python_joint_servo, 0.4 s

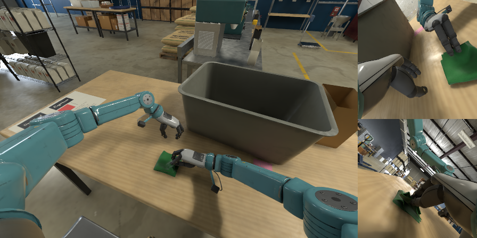R joints 62 0 -108 47 14 42 48, 419 175 36, -4 71 -71, -4 70 71, 0, tips 15 39 126, 22 50 126, 4 49 126. L joints 60 43 -66 71 97 -58 -55, 531 238 55, 0 0 -100, -37 93 1, 38, tips 15 -20 124, 21 -73 125, 4 -74 125. Torso joints 419. Head 22 42. Camera 113 31 582, 69 28 -67, 37 -93 0
right.servo_j([1.086, -0.006, -1.885, 0.818, 0.252, 0.737, 0.845])
right.gripper.move(0.000)
right.move_thumb(0.015, 0.039, 0.126)
right.move_index(0.022, 0.050, 0.126)
right.move_middle(0.004, 0.049, 0.126)
left.servo_j([1.047, 0.752, -1.154, 1.232, 1.697, -1.010, -0.953])
left.gripper.move(0.038)
left.move_thumb(0.015, -0.020, 0.124)
left.move_index(0.021, -0.073, 0.125)
left.move_middle(0.004, -0.074, 0.125)
torso.move(0.419)
head.move(0.383, 0.732)

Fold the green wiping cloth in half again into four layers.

right.servo_j([1.073, -0.025, -1.889, 0.774, 0.249, 0.758, 0.851])
right.move_thumb(0.017, 0.061, 0.118)
right.move_index(0.020, 0.038, 0.121)
right.move_middle(0.004, 0.042, 0.122)
left.move_thumb(0.015, -0.019, 0.124)
head.move(0.380, 0.733)
